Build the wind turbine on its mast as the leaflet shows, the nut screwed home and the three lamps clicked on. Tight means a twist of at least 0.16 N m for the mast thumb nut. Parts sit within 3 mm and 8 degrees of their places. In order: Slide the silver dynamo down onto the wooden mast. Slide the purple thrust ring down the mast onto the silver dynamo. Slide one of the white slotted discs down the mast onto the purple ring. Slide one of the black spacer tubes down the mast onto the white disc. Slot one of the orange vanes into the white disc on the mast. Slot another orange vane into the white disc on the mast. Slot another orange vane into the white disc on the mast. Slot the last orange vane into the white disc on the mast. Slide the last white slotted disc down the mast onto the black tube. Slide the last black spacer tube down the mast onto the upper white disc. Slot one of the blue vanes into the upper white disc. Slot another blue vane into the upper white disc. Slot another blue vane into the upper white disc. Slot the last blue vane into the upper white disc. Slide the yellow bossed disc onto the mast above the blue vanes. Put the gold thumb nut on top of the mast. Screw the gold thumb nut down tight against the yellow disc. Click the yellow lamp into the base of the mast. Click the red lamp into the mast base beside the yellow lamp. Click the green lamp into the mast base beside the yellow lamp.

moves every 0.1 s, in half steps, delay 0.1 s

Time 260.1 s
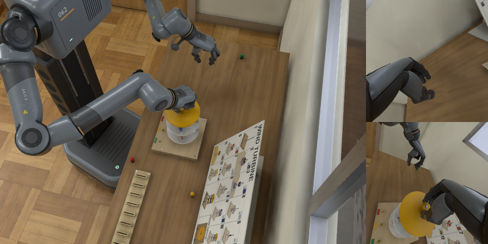C560 R498779424502600503579497561018t516528623i525563625m506563624r486543556e396734372 L519795490502600500401502513030t517477624i526430625m506430624r487460567e457762572

R500498500498528500500
R500498500498554500500
R500498502500566500500
R500498502502562500500
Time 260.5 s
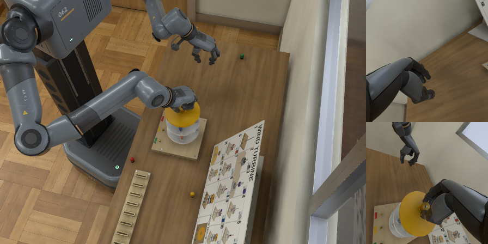C560 R498779424502600502592498540018t516528623i525563625m506563624r486543556e394739373 L519795490502600500401502513030t517477624i526430625m506430624r487460567e457762572

R500498502500538500500
R500498502500514500500
hold
hold
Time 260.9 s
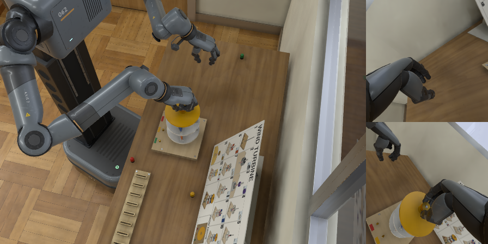C560 R498779424502600502599497517018t515528623i525563625m506563624r486543556e393742375 L519795490502600500401502513030t517477624i526430625m506430624r487460567e457762572

R500498500498528500500t506527490
R500498500498558500500
R500500502500570500500
R502500502500570500500
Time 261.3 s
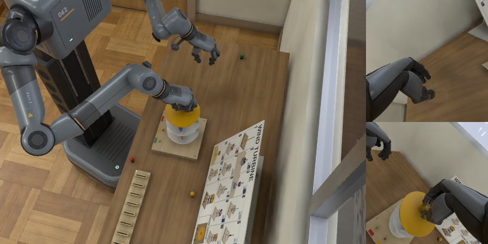C560 R498779424503600501599498490017t515529623i525563625m506563624r486543556e396749380 L519795490502600500401502513030t517477624i526430625m506430624r487460567e457762573

R502500500500570500500
R500500500498566500500t509527490
R500500500498542500500
R500500498498516500500
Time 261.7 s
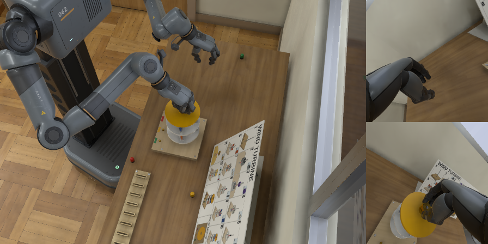C560 R498779424503600500584497445017t513529623i525562624m506564624r486543556e402755389 L519795490502600500401502513030t517477624i526430625m506430624r487460567e457762573

hold
Rt511527490i499488496
Rt509521494i499491497m500489496
R497498496t503507499i500497499m500496499
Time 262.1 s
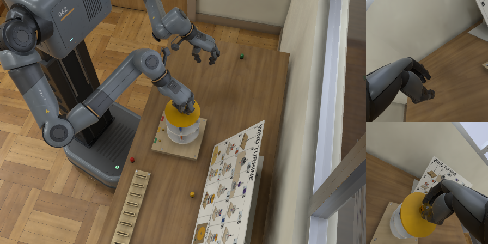C560 R498779424503600499582497443017t513528623i525562624m506563624r486543556e403755389 L519795490502600500401502513030t517477624i526430625m506430624r487460567e457762573

Rt499500500i500501500m500501500
R500498498t499499500i500501500
R498498498t500499500i500501500m500502500
Rt500499500i500501500m500502500
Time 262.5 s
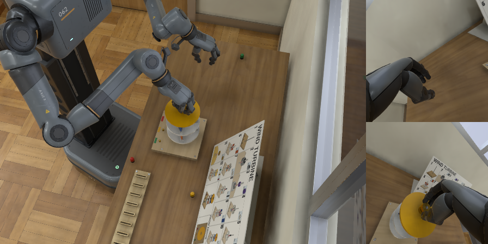C560 R498779424503600499582497443022t512526623i525564625m506565625r486543556e403755389 L519795490502600500401502513030t517477624i526430625m506430624r487460567e457762572

R500500500t501495500i501506500m500505500r500499502
Rt503491500i501512500m500509500r500499505
Rt503494500r500497506
Rt503497500i500505500r500498506
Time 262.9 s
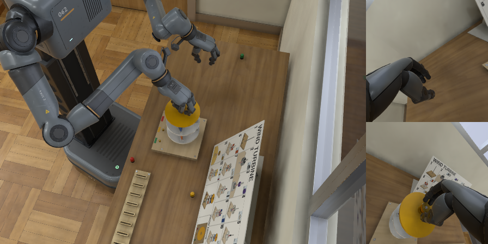C560 R498779424503600499582497443036t514520623i526573625m506572625r487542560e403755389 L519795490502600500401502513030t517477624i526430625m506430624r487460567e457762572

Rr500499505
Rr500500504
hold
hold
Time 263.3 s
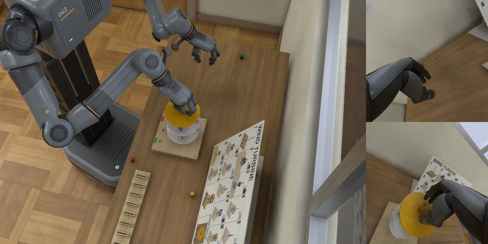C560 R498779424503600499582497443040t517518623i526576625m506575625r487540566e403755389 L519795490502600500401502513030t517477624i526430625m506430624r487460567e457762572

R498482500
R499464496t500503500i500496500m500497500
R502458481498496502500t500505500i499494500m500495500e509480484
R506464460495490505500t500501500i500498500m500499500
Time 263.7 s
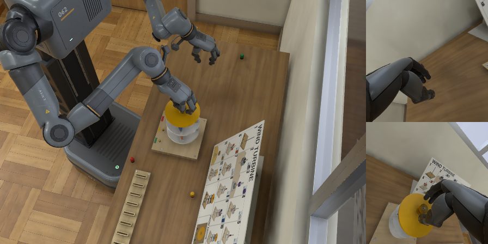C560 R498774423503600499582497443037t517520623i526573625m506573625r487540566e404753388 L519795490502600500401502513030t517477624i526430625m506430624r487460567e457762573

R509478431489484506500t501508499i500496499m500496499r500500499
R512494404483478507500t500501500i500499500m500499500r500500501
R513504391482474510500t500504499i500496499m500497499r500501500
R515510389481472508500t500499500i500501500m500500501r500500501
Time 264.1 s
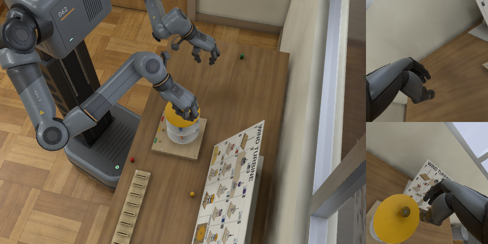C560 R500771407498599489589497455029t517524623i526570625m506570625r487540567e400746380 L519795490502600500401502513030t517477624i526430625m506430624r487460567e457762573

R515524391481474506500i500501500m500501500
R513544398483476505500m500501500
R509566413484478503500e473486485
R507586423486480503500
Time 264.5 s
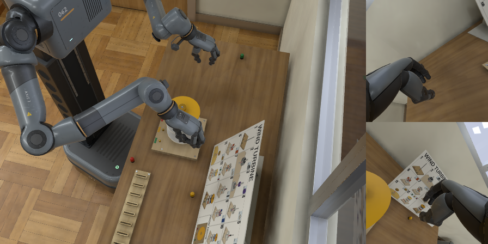C560 R503777384496597476596497473029t517524623i526570625m506570625r487540567e394741374 L519795490502600500401502513030t517477624i526430625m506430624r487460567e457762573

R506598436488484502500
R503604444490486500500
R503604451490488500500
R503604453490488500500
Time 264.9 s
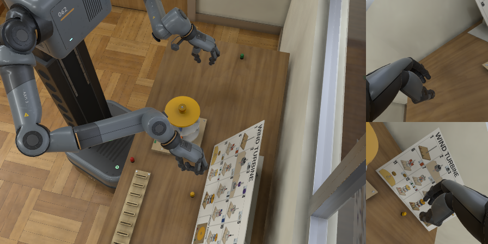C560 R504798369497594467599498485030t517524623i526570625m506570624r487540567e392744376 L519795490502600500401502513030t517477624i526430625m506430624r487460567e457762573

R502594457492488500500
R503582463494490499500
R502562471494492499500
R502542481496494499500
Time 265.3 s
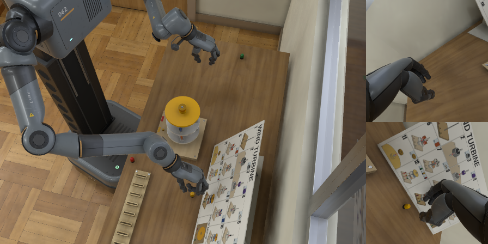C560 R505816359499592462600498493030t517524623i526570625m506570624r487540567e394748380 L519795490502600500401502513030t517477624i526430625m506430624r487460567e457762573

R500522492
hold
R500502500
hold
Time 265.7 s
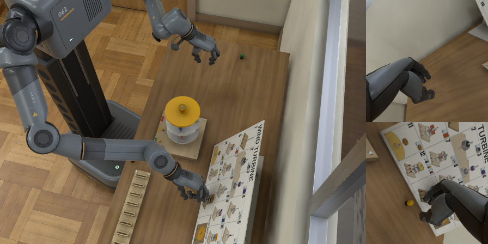C560 R505820357501592460600497495030t517524623i526570625m506570624r487540567e395749381 L519795490502600500401502513030t517477624i526430625m506430624r487460567e457762573

hold
R500512510e502502502
R500526518
R499534527
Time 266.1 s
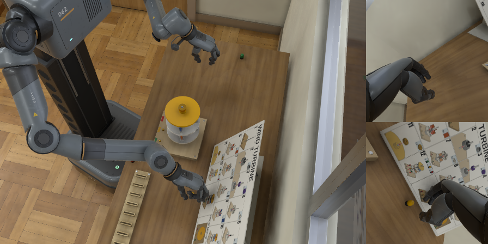C560 R505822359501592460600497495030t517524623i526570625m506570624r487540567e396750381 L519795490502600500401502513030t517477624i526430625m506430624r487460567e457762573

R500536533
R501532524
R501524514
R499514504
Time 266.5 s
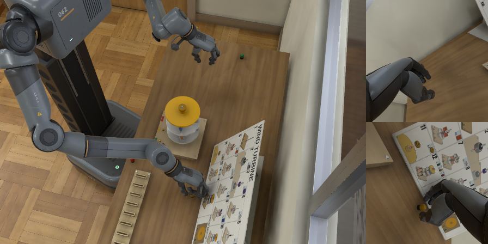C560 R505829364500592460600497495030t517524623i526570625m506570624r487540567e397754386 L519795490502600500401502513030t517477624i526430625m506430624r487460567e457762573

hold
hold
Rt500501500i500498500m500497500
Rt500504500i500495500m500495500
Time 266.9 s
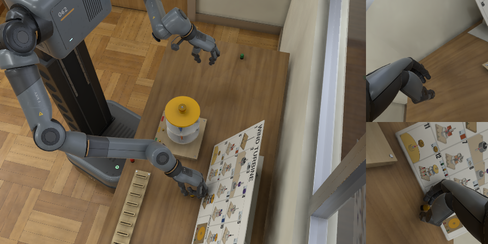C560 R505830364501592460600497495029t517524623i526570625m506570624r487540567e397754386 L519795490502600500401502513030t517477624i526430625m506430624r487460567e457762572

hold
Ri500495500m500495500
Rt500503500i500495500m500495500
Ri500495500m500495500
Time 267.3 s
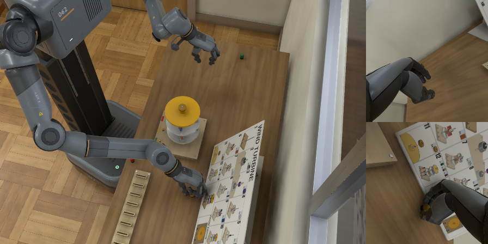C560 R505830364501592460600497495019t517528623i525563625m506563625r487540567e397754386 L519795490502600500401502513030t517477624i526430625m506430624r487460567e457762573

Rt500503500i500495500m500495500
Rt500503500i500495500m500495500
Rt500503500i500495500m500495500
Rt500499501i499495500m500495500
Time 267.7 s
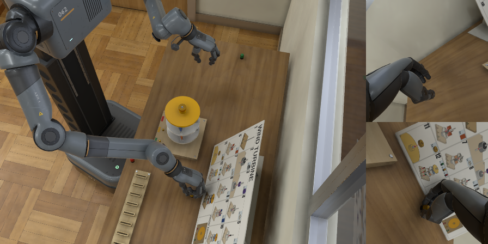C560 R505830364501592460600497495011t517530623i524558625m506558625r487540567e397754386 L519795490502600500401502513030t517477624i526430625m506430624r487460567e457762573

Rt500503499i500498499m500499499r500500499
Rt501510497i500497498m500497498r500500498
Rt501516495i500495498m500495497r500500497
Rt501515496i499493498m500494497r500500497
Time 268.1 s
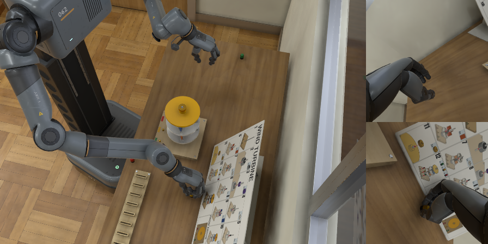C560 R505830364501592460600497495008t517532623i524557625m506557624r487540565e397754386 L519795490502600500401502513030t517477624i526430625m506430624r487460567e457762573

Rt501514496i499492497m500493497r500500497
Rr500500497
Rr500500497
Rt502514496r500500497
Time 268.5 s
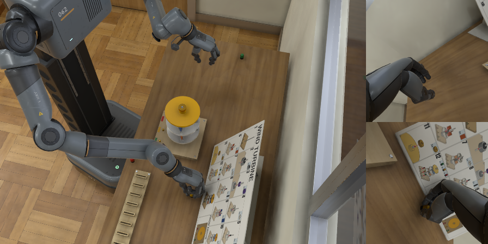C560 R505830364501592460600497495007t517532623i524557624m506556624r487540561e397754386 L519795490502600500401502513030t517477624i526430625m506430624r487460567e457762573

hold
R500496500r500501497
R498482502500498500500
R497462505500494500500
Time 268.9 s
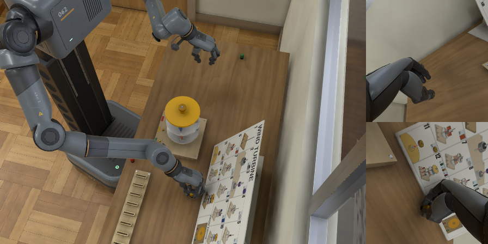C560 R505829364501592460600497495007t517532623i524557624m506556624r487541558e396754385 L519795490502600500401502513030t517477624i526430625m506430624r487460567e457762573

R485442515500480500500r500501499
R468428527500464500500
R455420539500446500500e440418432
R448418547500436500500e445390429
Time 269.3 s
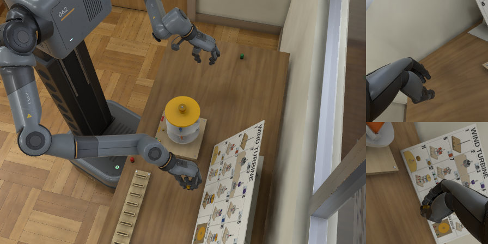C560 R500814370511591461598497521007t517533623i524557624m506556624r487542557e386743374 L519795490502600500401502513030t517477624i526430625m506430624r487460567e457762573

R447416551502432502500e457370437
R447416551502432502500e474358450
R454430546502442502500
R459448539502452502500
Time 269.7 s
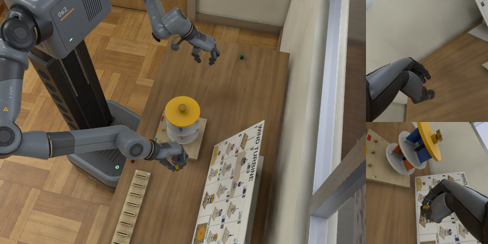C560 R490797381528591470577497563007t517533623i524557624m506556624r487542557e379716364 L519795490502600500401502513030t517477624i526430625m506430624r487460567e457762572

R462458536503456504500
R464464536503458504500e516406499
R465470541502460502500e502450502
R465476552502458502500e486492501
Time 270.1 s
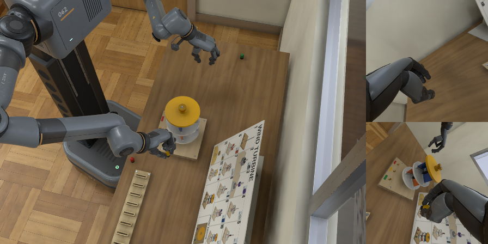C560 R482790389535592481555497584007t517533623i524556624m506556624r487542557e380698363 L519795490502600500401502513030t517477624i526430625m506430624r487460567e457762573

R461480561500452502500e480512500
R450492577500440502500e492520500
R448508590502436502500e504524499
R459532594502442502500e526530497
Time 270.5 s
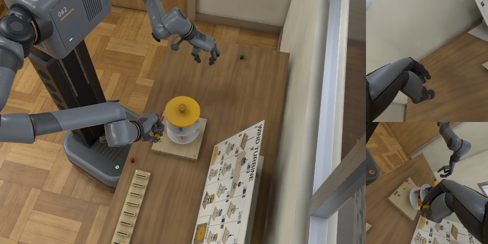C560 R472788406539592496517497599007t517533623i524556624m506556624r487542557e377701363 L519795490502600500401502513030t517477624i526430625m506430624r487460567e457762573

R472558587500454502500
R486580572500470502500
R493596560502484502500
R500598551502490500500
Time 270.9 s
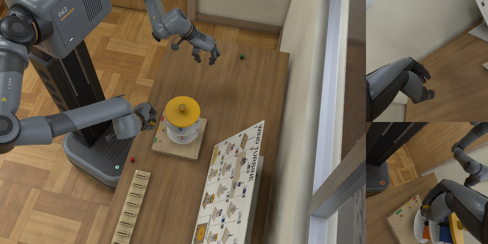C560 R469804422538592507492496600007t517533623i524556624m506556624r487542557e387712364 L519795490502600500401502513030t517477624i526430625m506430624r487460567e457762572

R506592544500492500500e552558518
R521580533
R532558518500498500500
R535532501500498500500
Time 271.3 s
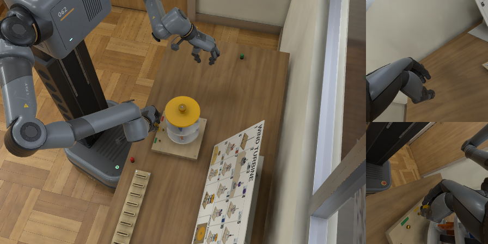C560 R473821430537592509488495599007t517533623i524556624m506556624r487542557e397725368 L519795490502600500401502513030t517477624i526430625m506430624r487460567e457762572

R529512492
hold
hold
hold
